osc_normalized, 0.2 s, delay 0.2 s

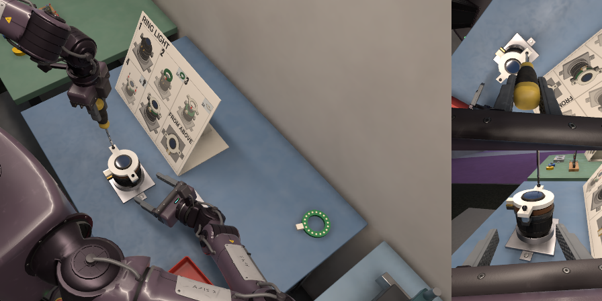R 329 -36 973, -8 97 -22, 100 8 0, 80. L 349 130 1157, 0 0 -100, 90 44 0, 28. Base. Camera 73 -474 1937, 43 32 -85, 64 -77 4

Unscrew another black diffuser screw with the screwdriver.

[0.000, 0.000, 0.000, 0.000, 0.000, 0.000, -0.45, 0.000, 0.000, 0.003, 0.001, 0.000, -0.319, 1.00, 0.000, 0.000, 0.000]
